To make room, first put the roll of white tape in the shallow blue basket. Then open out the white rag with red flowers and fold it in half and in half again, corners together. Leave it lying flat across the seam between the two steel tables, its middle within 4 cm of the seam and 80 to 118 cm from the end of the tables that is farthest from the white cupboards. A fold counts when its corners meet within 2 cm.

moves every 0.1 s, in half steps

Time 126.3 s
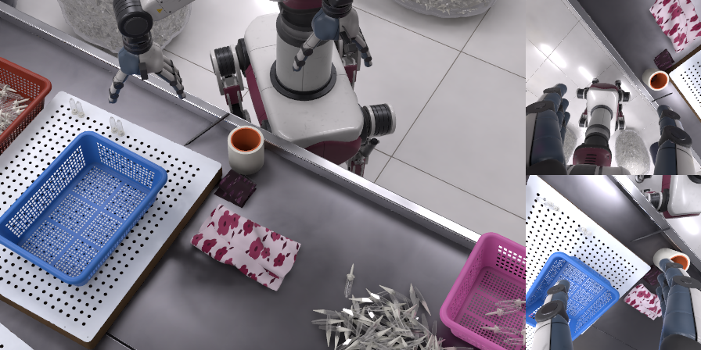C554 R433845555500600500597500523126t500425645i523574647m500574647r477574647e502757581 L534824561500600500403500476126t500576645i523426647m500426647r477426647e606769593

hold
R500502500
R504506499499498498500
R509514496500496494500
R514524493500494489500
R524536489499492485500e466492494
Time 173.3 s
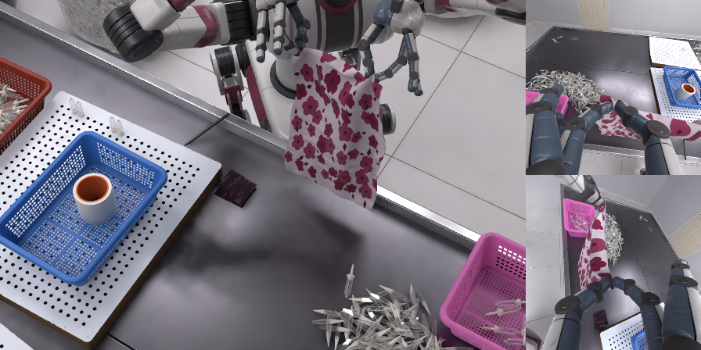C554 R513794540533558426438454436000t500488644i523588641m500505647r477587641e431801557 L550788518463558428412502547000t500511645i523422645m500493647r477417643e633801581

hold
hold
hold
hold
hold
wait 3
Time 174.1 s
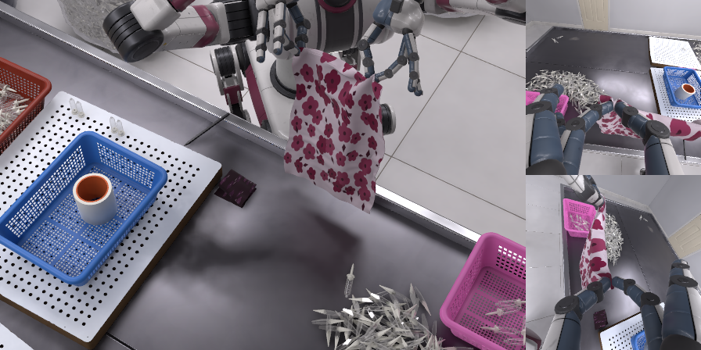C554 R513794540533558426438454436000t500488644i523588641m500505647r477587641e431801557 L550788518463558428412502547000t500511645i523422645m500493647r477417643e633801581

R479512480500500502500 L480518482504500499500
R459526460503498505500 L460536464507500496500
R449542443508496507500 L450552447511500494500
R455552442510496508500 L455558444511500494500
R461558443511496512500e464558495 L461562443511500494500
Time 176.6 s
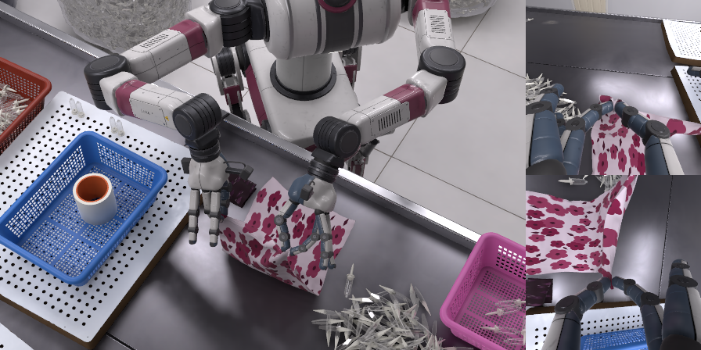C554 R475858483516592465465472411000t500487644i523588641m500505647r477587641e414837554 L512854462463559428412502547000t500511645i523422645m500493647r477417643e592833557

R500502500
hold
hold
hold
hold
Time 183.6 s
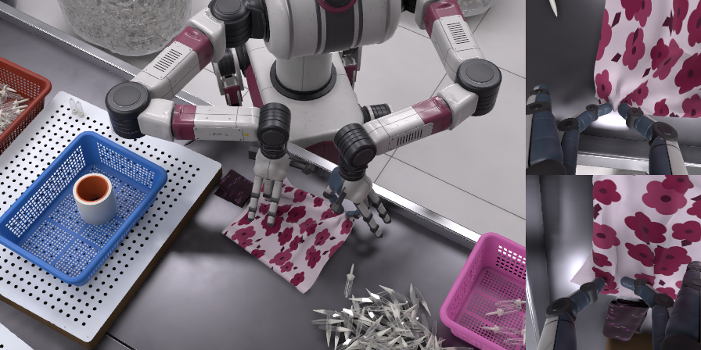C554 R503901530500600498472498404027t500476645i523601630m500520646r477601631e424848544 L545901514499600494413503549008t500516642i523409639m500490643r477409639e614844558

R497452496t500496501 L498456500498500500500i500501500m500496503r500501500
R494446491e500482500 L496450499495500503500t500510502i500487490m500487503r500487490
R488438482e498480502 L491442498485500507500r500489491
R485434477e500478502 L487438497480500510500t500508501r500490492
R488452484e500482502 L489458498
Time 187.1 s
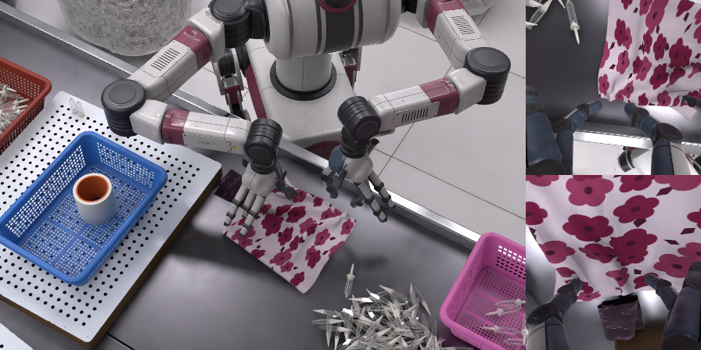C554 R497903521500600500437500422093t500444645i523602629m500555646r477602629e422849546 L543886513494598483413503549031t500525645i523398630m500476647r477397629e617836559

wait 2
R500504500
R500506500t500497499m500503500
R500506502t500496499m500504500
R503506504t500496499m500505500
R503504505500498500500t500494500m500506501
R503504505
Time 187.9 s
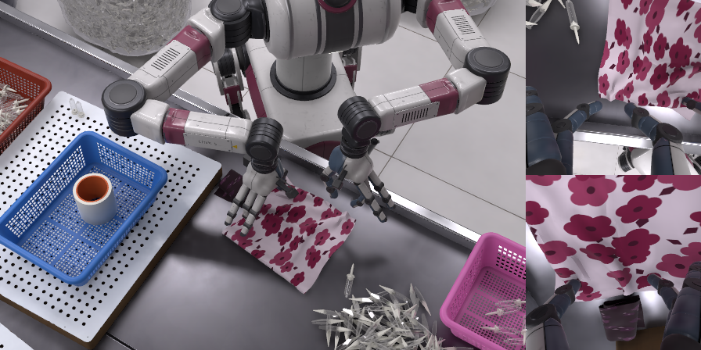C554 R498903522500600499437499422101t500441644i523602629m500559646r477602629e422849546 L543886513494598483413503549031t500525645i523398630m500476647r477397629e617836559

R503504505500498500500t500491500m500508500
R503504505
R503504505t500491499m500509499
R503504505500498500500t500492499m500507499
R503504505t500491499m500508499
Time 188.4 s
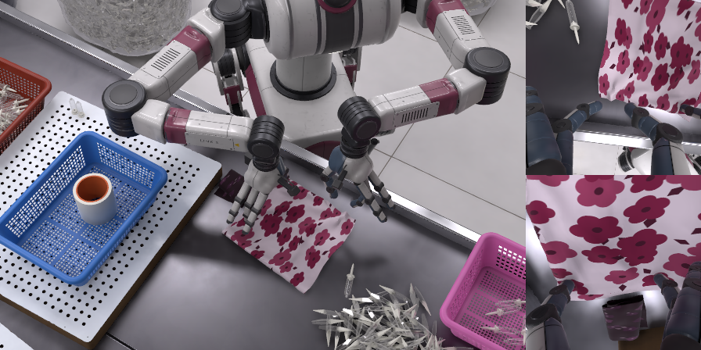C554 R499903523500600499438499421120t500431644i523602629m500569647r477602629e422849546 L543886513494598483413503549031t500525645i523398630m500476647r477397629e617836559

R504504507500498500500m500507499
R504504507m500507499
R503502505500498500500t500499500m500504499
Rt500500501m500502500
Rt500502501m500499500
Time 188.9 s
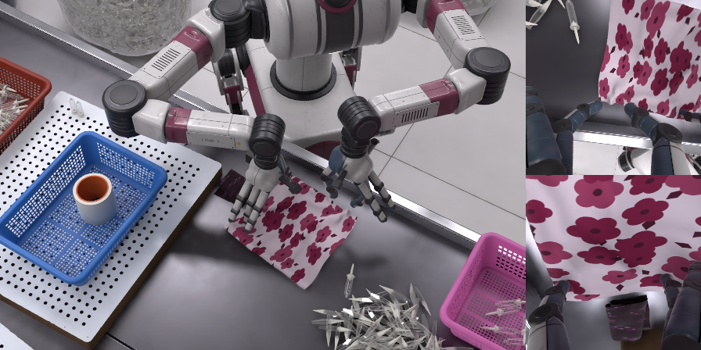C554 R499903524500600499439500421126t500425644i523602629m500577645r477602629e422849546 L543886513494598483413503549031t500525645i523398630m500476647r477397629e617836559

Rt500506502m500494503r500500501
Rt500510503i500498502m500487505r500498502
Rt500514504i500494505m500480506r500494505
R500504500t500513504i500492506m500480505r500494505
Ri500493506r500494505
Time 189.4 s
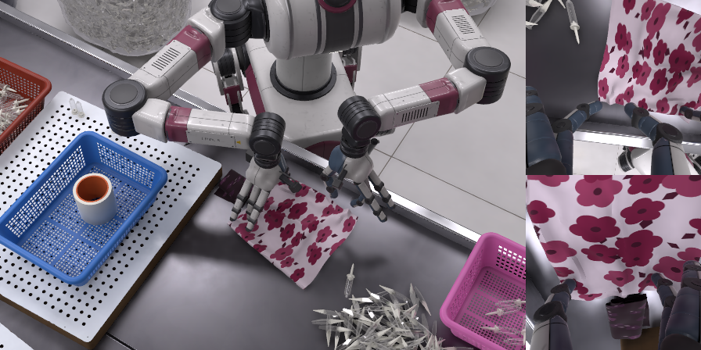C554 R499902524500600499439499420112t500434647i523596635m500563650r477598633e423848546 L543886513494598483413503549031t500525645i523398630m500476647r477397629e617836559

Rt500506501i500494505m500490502r500494505
Rt500503500i500493504m500496500r500493505
Rt500501499m500500499r500493505
Rt500500499i500499501m500502499r500494504
Rt500501499i500505496m500502499
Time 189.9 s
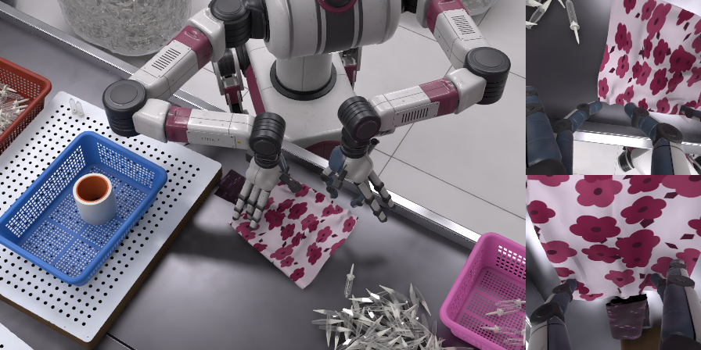C554 R499903524500600499439499420111t500435646i523587642m500564649r477589640e423848546 L543886513494598483413503549031t500525645i523398630m500476647r477397629e617836559

Ri500509494r500500499
Ri500509494m500501499r500503498
Rt500501500i500509493r500505497 L499500494498500500500
Rt500497500i500507495m500503499r500507496 L499502476496500501500
Rt500493500i500507494m500506499r500509493 L497504458494500499500
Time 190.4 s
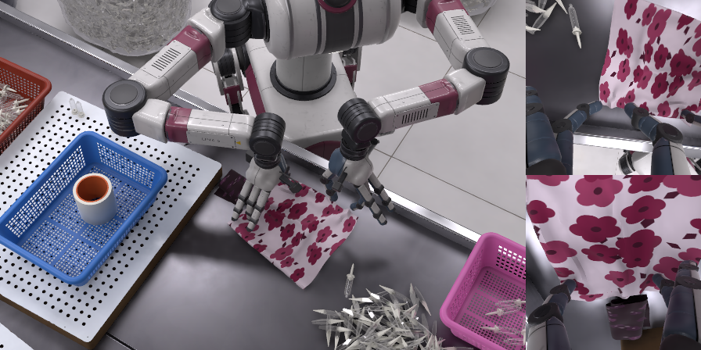C554 R499903524500600499439500420116t500433645i523596635m500567647r477594636e423848546 L542886510494598481413504549031t500525645i523398630m500476647r477397629e616836559

Rt500491500i500507494m500508499r500508493 L497506447493500497500
Rt500492500i500506495m500507500r500504496 L497506447491500498500
Rt500495500m500505500r500506495 L495506448491500498500
Rt500497500m500502500 L493506448491500498500
L488508451491500498500
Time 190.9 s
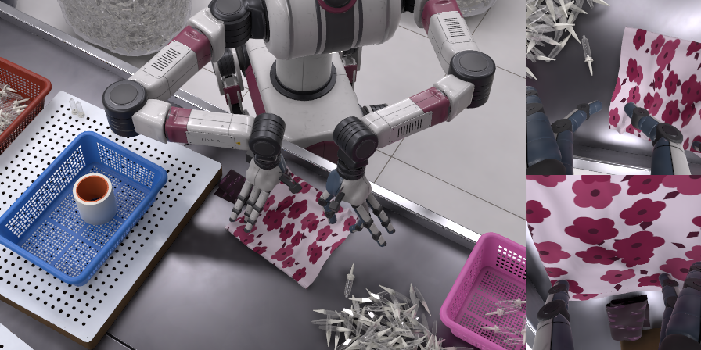C554 R499903524500600499439500420126t500423645i523603629m500575647r477600632e423848546 L541887497496597475413508548031t500525645i523398630m500476647r477397629e609837557

L484512452487500499500
Rt500500499m500500499 L476514452484500499500
L467518452480498500500
R498502502493500495500t500501499 L461520453480498500500
R498498502485500489500 L458522458480498500500
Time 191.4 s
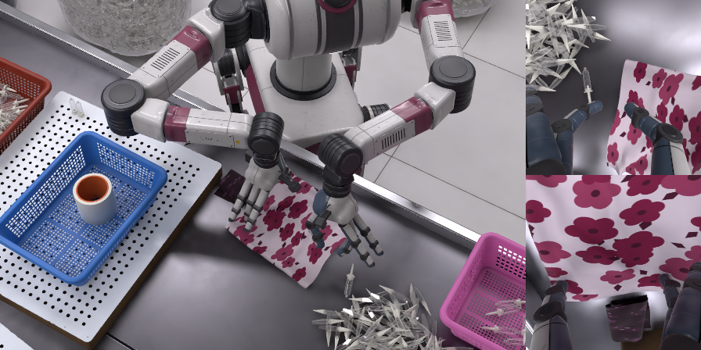C554 R499903525503600496439499420126t500422644i523603629m500575646r477603629e422849546 L533892483497592461413516546031t500525645i523398630m500476647r477397629e599839556

R496496503481500486500 L462526467482498502500
R496498503481502486500t500502501m500499501 L470530476486498501500
R496498503481502486500 L478532484
R496498503483500487500t500502501 L484532491496500501500
R498500502490500492500 L489532496
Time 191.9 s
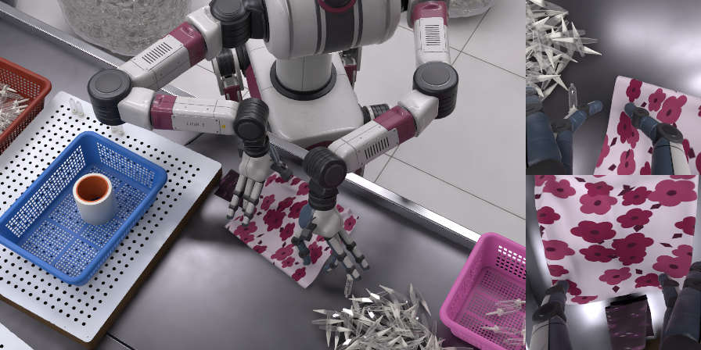C554 R499902525515597481438493421126t500424644i523603629m500574647r477603629e413849554 L527900478497589454412519543032t500525645i523398630m500476647r477397629e591844555

Rt500502501 L491530498
Rt500502501 L494520499
hold
R499504504
R498502509 Lt500504502
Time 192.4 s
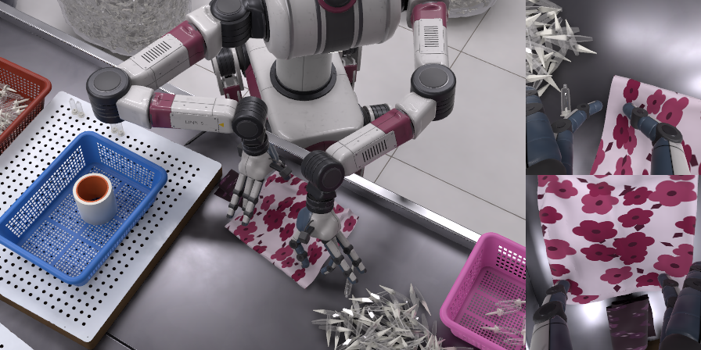C554 R499902526515597480438494422126t500425645i523603629m500574647r477603629e412849555 L526902478496588453412519543029t500523644i523398630m500476647r477397629e590846555

R498502511
R498502509t500501501 Lt500505502
R498502509 Lt500506502
R498502509 L500510498
Lt500507503
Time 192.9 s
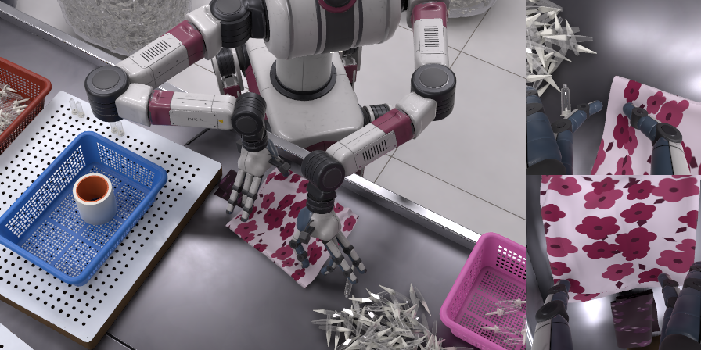C554 R498902528516597480438494422126t500425645i523603629m500574647r477603629e412849556 L526902478496588453412519543029t500523644i523398630m500476647r477397629e590846555

hold
Lt500508503
hold
Rt500499500 Lt500509503
R500490500 L500496498
R500468500m500499500 L500476500t500509502
R497452495498498500500t500509500m500491500e502488500 L506458511502502500500t500511501m500498500e515482501
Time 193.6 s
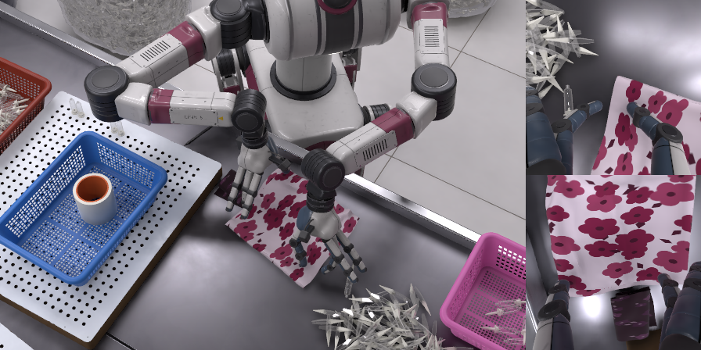C554 R498898528515597480438494422126t500425646i523603629m500573647r477603629e412848556 L526899478496589454412519544036t500530647i523398630m500476647r477397629e590845555

R494452489500492500500t500512500m500488500 L519450531506504501500t500502499
R491468477502482502500t500510499m500490499 L534462552511506502500t500497499
R487480466503472504500t500508498m500490499 L545476568515508503500t500495499
R483486461503466505500t500507499m500489500 L552478581519510502500t500496499
R481488457503464505500t500507500m500488500 L551478585521512502500
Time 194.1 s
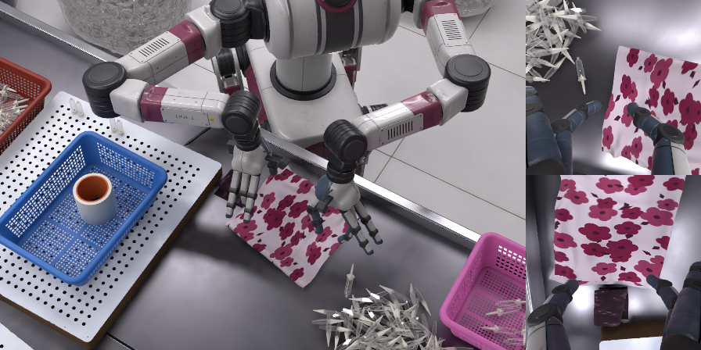C554 R495890521517597485457494410097t500440645i523603629m500554647r477603629e411846557 L536889495491593464415512551037t500529645i523398630m500474647r477397629e607839557

R480492455503462505500t500507500m500488500 L538484582519510502500
R482492455503462505500t500507500m500489500 L520490575519510502500
R483492457503464505500t500508500m500488500 L503494565515508501500
R485492458501464506500t500508500m500488500 L491496553510506500500
R491494459501464506500t500509500m500488500e520504479 L479500545506506501500
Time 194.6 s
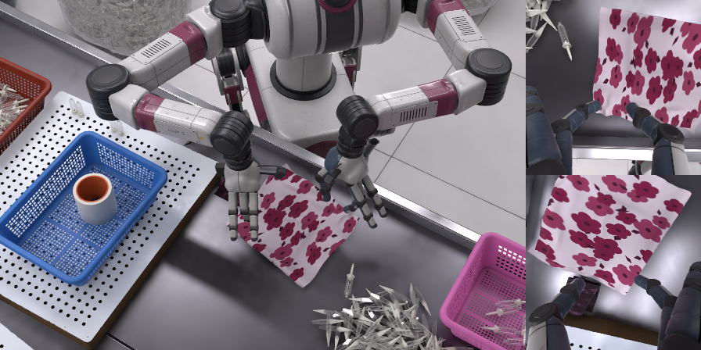C554 R490888510516599494490496401070t500449645i523603629m500537647r477603629e414845554 L538887512488596475419505558036t500528645i523398630m500474647r477397629e618837559

R494496462503464505500t500509500m500488500 L470502541504506501500
R499498467503462504500t500510500m500495500 L464506540504504499500
R502498471499462504500t500509500m500495500 L462506541504504499500e476506493
R504498472497464505500t500510500m500497500 L461504539504506499500
R507500474497464505500t500511500m500497500 L461504539504506501500
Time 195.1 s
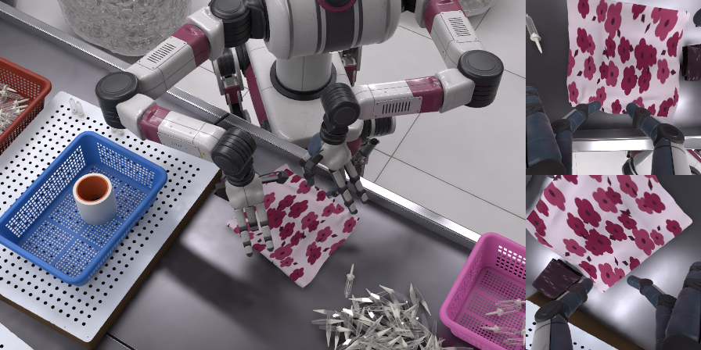C554 R491887502513599500524497403048t500462645i523603629m500527647r477603629e420845548 L529888523487597478422504562036t500528645i523398630m500474647r477397629e613837558

R509502476498462502500t500512500 L469504529
R512502479498462502500t500502499i500499501m500494499
R516502478499464504500t500506498i500497503m500488497r500497502 L498502502
R516504480499464504500t500503499i500499500m500497499r500500499e528506478
R518504480498464502500t500504500i500500499m500504501r500501499
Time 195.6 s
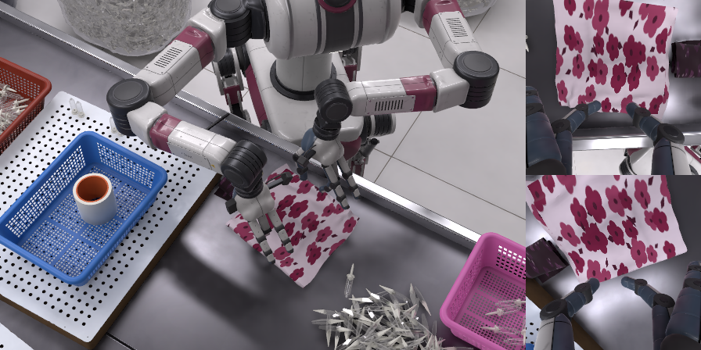C554 R494888496510599503555497417031t500471644i523600631m500520645r477601630e426844543 L526889526486597479422503563036t500528645i523398630m500474647r477397629e611837558

R516504480498462502500i500502498
R518502480496462503500
R519502482496464503500
R513504485498474502500
hold
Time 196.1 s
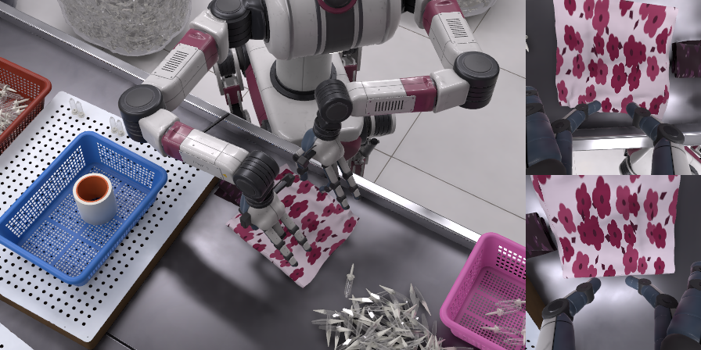C554 R498889492507600504577498436035t500472645i523603629m500525647r477603629e433844539 L526889526486597479422503563036t500528645i523398630m500474647r477397629e611838558

R500500500500496500500
hold
R500500500
R500508500502502500500 L500508500502502498500
R500540502509506494500e498526500 L504538499507506494500
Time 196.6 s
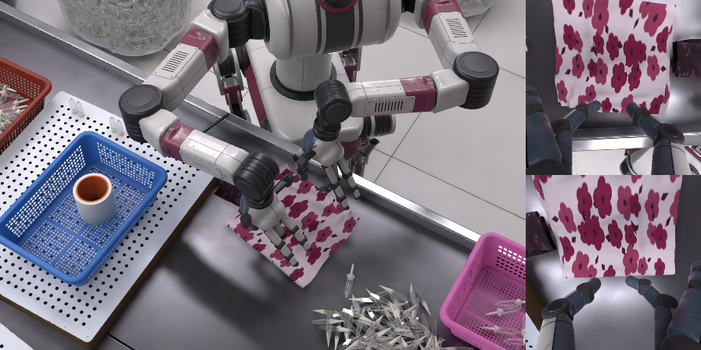C554 R498890492507600505577498436035t500473645i523603629m500525647r477603629e433844538 L526890526487597480423503564036t500528645i523398630m500474647r477397629e611838557

R499566504516508488500e495540503 L508566498513508493500
R498564502512506491500 L507564496509506496500
R500542500505502495500 L504542499
R500530502 L502528502
R498528500 L500526500
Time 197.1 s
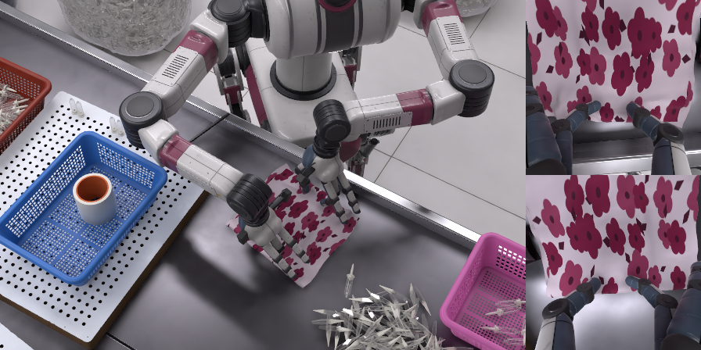C554 R498903492513598512575498433035t500473645i523603629m500525647r477603629e432851539 L527902526489598485425502567036t500528645i523398630m500474647r477397629e610844557

R498518500 L500518500
hold
Rm500499500 Lt500500501m500501500
Rt500504501m500495500 Lt500496501m500505500
hold
Rm500495500 Lm500505500
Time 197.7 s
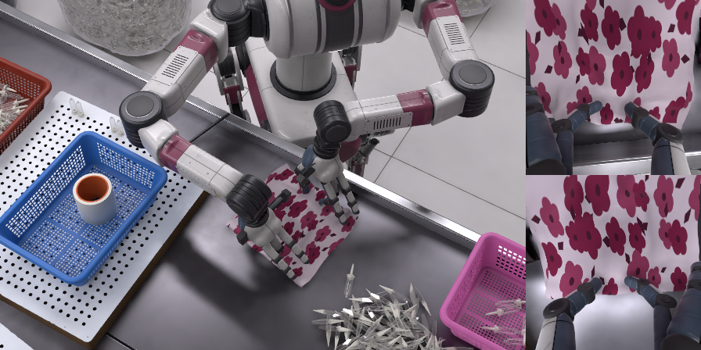C554 R498903493513598512575499433031t500474645i523603629m500523647r477603629e432851539 L527903526488598486425501567030t500525645i523398630m500477647r477397629e610845557

Rt500505500m500495500 Lt500496500m500505500
Rt500505500m500495500 L503512495499500496500t500496500m500505500
Rt500505500m500495500 Lt500496500m500505500
Rt500505500m500495500 Lt500496500m500505500
Rt500505500m500495500 Lm500505500
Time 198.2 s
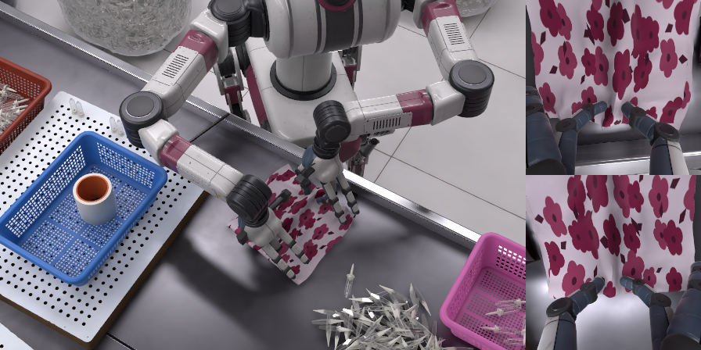C554 R498903493513598513575499433021t500478645i523603629m500516646r477603629e432851539 L527903526488598486425501567019t500520644i523398630m500484646r477397629e610845557

Rt500505500m500495500 Lt500497501m500504500
Rm500495500 Lt500497501m500504500
Rt500504500m500495500 Lt500503501m500504500
Rt500504500m500495500 Lm500504500
Rt500504500m500496500 Lm500504500
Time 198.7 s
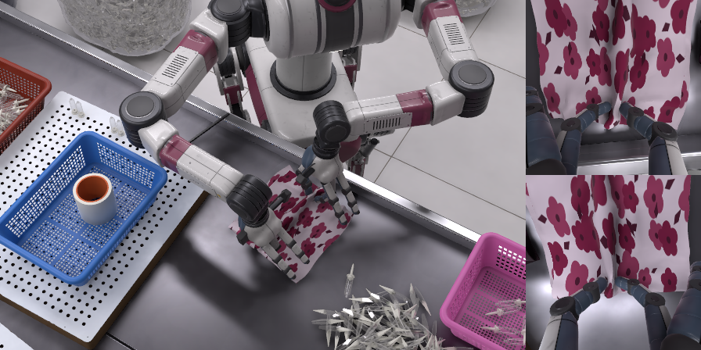C554 R498903493513598512575499433009t500483644i523603629m500509646r477603629e432851539 L527903526489598485425501567010t500518644i523398630m500490646r477397629e610845557

Rm500496500 Lm500504500
Rt500503501m500496501
Rt500503501m500496501 Lm500504501
Rt500503500m500496500
Rt500505500m500495500 Lm500504500
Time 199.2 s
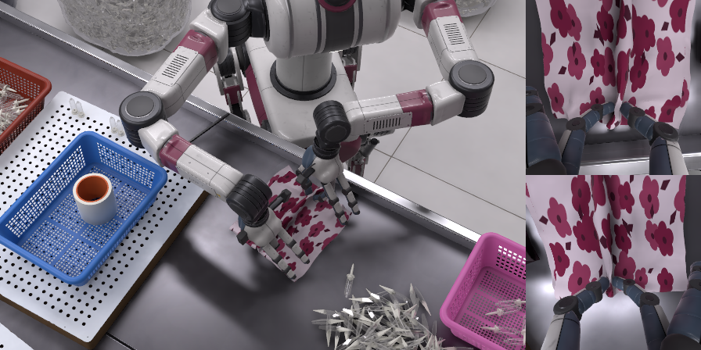C554 R498903493513598512575498433001t500485645i523603629m500504647r477603629e432851539 L527903526489598485425502567005t500519644i523398630m500496646r477397629e610845557

Rt500503500m500498500 Lt500502501m500499500
Rt500505498i500498502m500491496r500498501 Lt500497500i500501501m500507497r500502502
Rt500511495i500494505m500483491r500494505 Lt500492498i500504503m500513493r500506505
Rt500515494m500478488r500494505 Lt500490497i500507506m500517491
Ri500494505r500494505 Lt500490497i500506505r500506505
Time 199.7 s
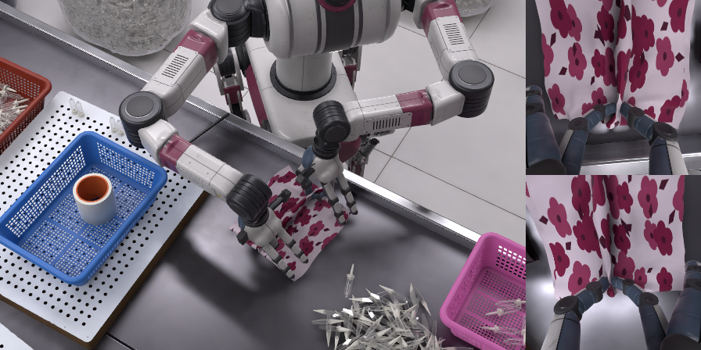C554 R498903493513598512575498433000t500486645i523598633m500503647r477598633e432851539 L527903526489598485425501567001t500517643i523401633m500499645r477402633e610845557

Ri500494505r500494505 Li500506505r500506505
Rt500514494i500494505r500493505 Li500506505r500506505
Ri500493505r500493504 Li500506504r500507505
Ri500494504r500493504
R501504496r500493504 L503502495i500504502
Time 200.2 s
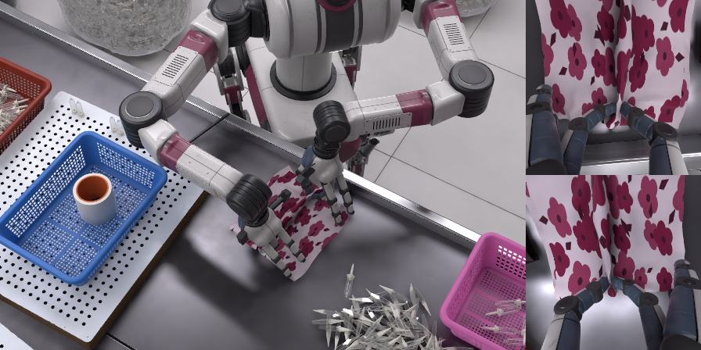C554 R498903493513598512575498433000t500486645i523589640m500503647r477588640e432851539 L527903526489598485426501567001t500517643i523411640m500499645r477411640e610845557

R502476491498500500500i500496502r500493504 L504474491498500500500i500505503r500502501
R505444485i500496502r500493504e511478494 L507444484494500501500i500506503r500502501
R508422482496500501500t500512495i500496502m500482490r500494503e518472490 L508422482490498502500i500506503m500516491r500503501
R512424479t500509497i500495502m500487494r500495502e528470486 L512424479491498504500r500504502
R518434470498500500500t500507497m500489495r500498501 L518434470493500506500i500504502r500504502
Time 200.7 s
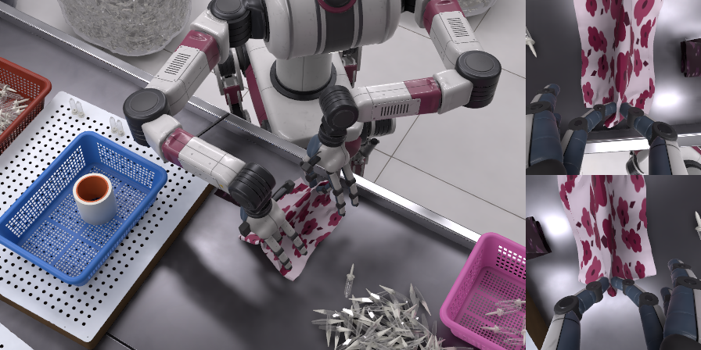C554 R500887488513599510574497433000t500486645i523582643m500504647r477578645e436846537 L530887521487597479425504566001t500517644i523418643m500499645r477415642e612838558

R525440462496500501500i500496502 L525440464493500506500i500504502r500505503
R532444458r500501499 L532444458493500504500
R537450453496502503500t500508497e563456480 L537450451493500504500i500503501
R540454449 L538454449493500506500
R540452447494500501500r500501500 L540454449493498506500
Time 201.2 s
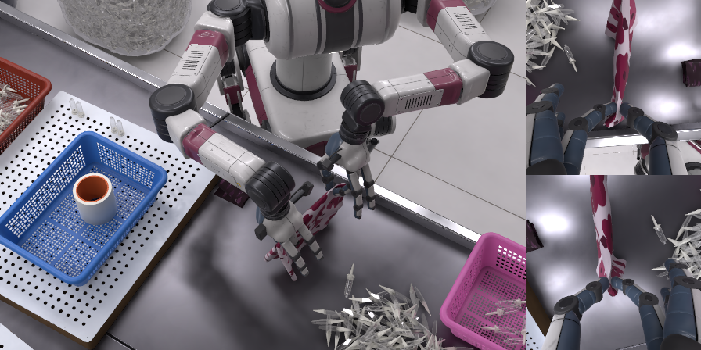C554 R509872476512599508574496433000t500486645i523580644m500504647r477579644e451835532 L538873509482595473425504566001t500517644i523423645m500499645r477420645e617832560

R540454447494500501500t500509497i500499500m500486494r500500501 L540454449493498506500
R535458452495500503500t500511496m500484492r500499501 L535458454493500504500
R522476471t500512495i500499500m500483491 L522476471495500503500
Rt500513495m500481490
Rt500512495m500483491r500499500
